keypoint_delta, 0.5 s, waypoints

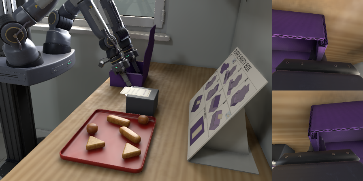R -15 413 1096, 49 87 -10, 18 1 98, 9. L 30 414 1332, 47 88 -9, 19 0 98, 9. Base. Camera 437, 2 38 93, 100 -5 0

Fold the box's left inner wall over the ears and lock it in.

R477494474500499500500500491 L483493476502498493503498502 B500500500
